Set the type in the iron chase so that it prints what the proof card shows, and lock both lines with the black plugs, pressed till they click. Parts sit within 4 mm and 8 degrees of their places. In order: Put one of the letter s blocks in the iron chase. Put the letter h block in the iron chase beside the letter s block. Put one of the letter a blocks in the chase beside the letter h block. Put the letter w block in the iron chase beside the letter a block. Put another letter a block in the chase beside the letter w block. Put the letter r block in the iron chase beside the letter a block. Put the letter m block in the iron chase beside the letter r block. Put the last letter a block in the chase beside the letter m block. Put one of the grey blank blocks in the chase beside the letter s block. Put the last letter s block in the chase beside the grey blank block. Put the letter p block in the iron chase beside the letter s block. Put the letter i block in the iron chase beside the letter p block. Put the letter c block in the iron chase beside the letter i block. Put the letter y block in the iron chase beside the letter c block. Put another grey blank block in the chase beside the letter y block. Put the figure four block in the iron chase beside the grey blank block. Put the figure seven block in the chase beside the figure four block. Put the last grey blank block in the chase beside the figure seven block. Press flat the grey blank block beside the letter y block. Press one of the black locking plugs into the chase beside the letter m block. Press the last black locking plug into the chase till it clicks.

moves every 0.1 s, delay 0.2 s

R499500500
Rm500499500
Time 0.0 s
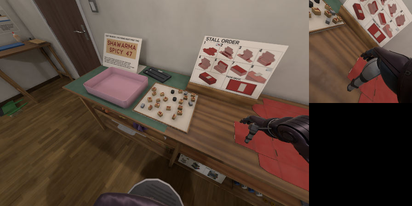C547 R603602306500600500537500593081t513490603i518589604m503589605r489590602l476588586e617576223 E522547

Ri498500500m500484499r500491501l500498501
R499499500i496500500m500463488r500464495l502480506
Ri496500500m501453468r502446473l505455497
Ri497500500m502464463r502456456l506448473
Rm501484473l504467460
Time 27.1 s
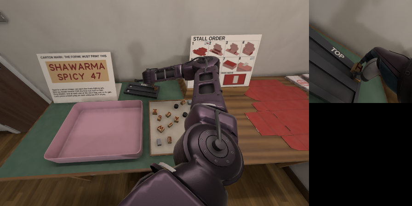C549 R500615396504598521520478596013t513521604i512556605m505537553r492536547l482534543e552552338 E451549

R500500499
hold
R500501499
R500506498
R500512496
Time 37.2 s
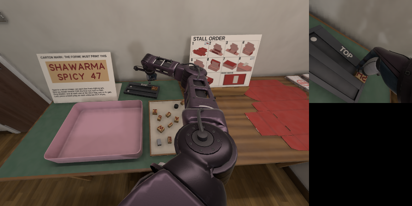C549 R494615399496597477520523595000t510537604i514542605m506537555r492533550l482533545e542561340 E451549

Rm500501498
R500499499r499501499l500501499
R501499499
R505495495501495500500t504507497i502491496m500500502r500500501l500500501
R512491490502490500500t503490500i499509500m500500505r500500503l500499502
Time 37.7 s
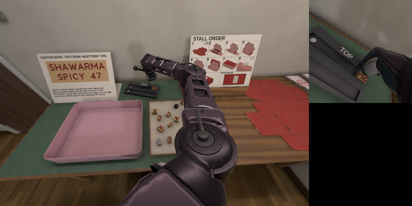C549 R494615399495597477521523595000t510537604i514543605m506538553r492534548l482534543e542561340 E451549

R521492484502483500500t502478501i498522501m500498507r500499506l501499506
R527495479502478500500t501479501i498521500m500499507l500499504
R533498476503472500500m500499504
R537499473504469500500m500501503r500500503l500500501
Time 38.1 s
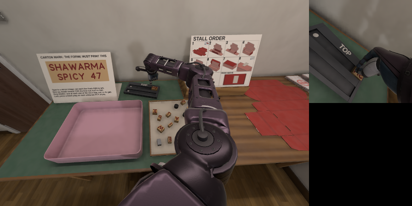C549 R499613396498598479509521597002t512529604i514550606m506537557r492534551l482534546e550560338 E451549

R540499471504467501500r500500502l500500501
R540499470503467502500l500500501
R541498470502466502500l500500501
R540497471503466502500
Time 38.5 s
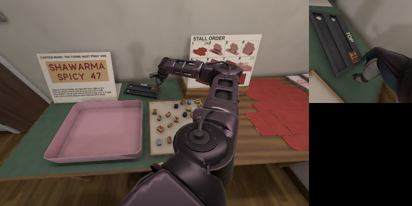C549 R513613386506599485469516594023t512515605i513565605m506537562r492533555l482533549e570553329 E451549

R540495471503467503500e531481465
R541494470502467503500e528488465
R541491470501467503500e526497465
R540489471501467503500
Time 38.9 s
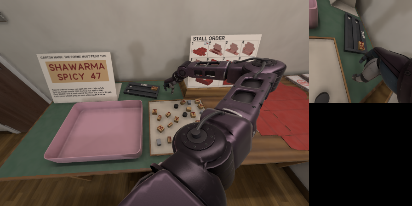C549 R529612375508599492430511571024t512514605i513565605m506537563r492533555l482533549e584543316 E451549

R540497470501466504500
R540507470501466504500
R537511473500469504500
R534509476500472504500
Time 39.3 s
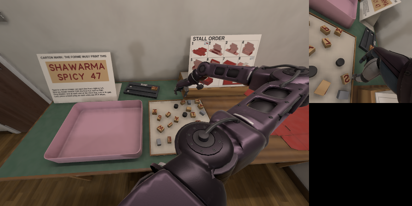C549 R546609363507600499406507533024t512514605i513565605m506537563r492533555l482533550e593544302 E451549

R528506481499477503500
R522503486499482502500
R513501491499488501500
R507500495499493500500
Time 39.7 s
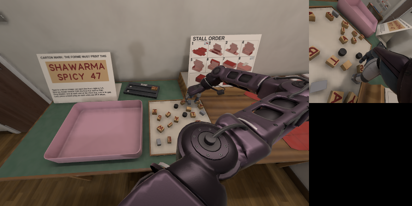C549 R560613353501600501400501493024t512514605i513565605m506537563r492533555l482533550e597549296 E451549

hold
R500500500
hold
hold
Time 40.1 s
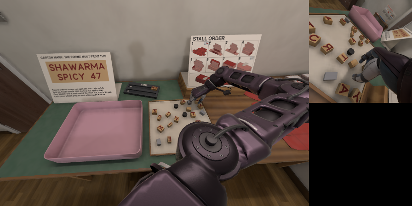C549 R563613352500600500401500484024t512514605i513565605m506537563r492533555l482533550e597549296 E451549

hold
R497499499498503499500
R494499499495507499500
R491499499492512499500
R490499499490516500500
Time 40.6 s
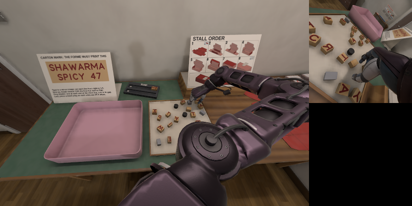C549 R563613352500600499401500485024t512514605i513565605m506537563r492533555l482533550e597549296 E451549

R489500498488518500500
R489501498488518501500
R490502498489516501500
R492502499492513501500
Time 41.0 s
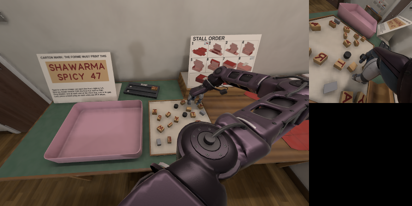C549 R559613350499599484400500508024t512514605i513565605m506537563r492533555l482533550e596547298 E451549

R495502499495509501500
R496501499497505501500
hold
hold
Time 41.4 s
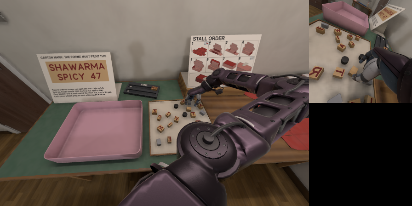C549 R557614350494597475403501523024t512514605i513565605m506537563r492533555l482533550e596547298 E451549

hold
R498513499500503500500
R498525498500505500500
R498527499500504500500
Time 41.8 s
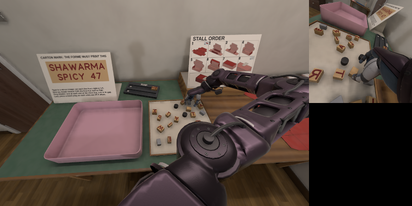C549 R556614350493596473403500525024t512514605i513565605m506537563r492533555l482533550e596547298 E451549

R499518499
R499509499
hold
hold
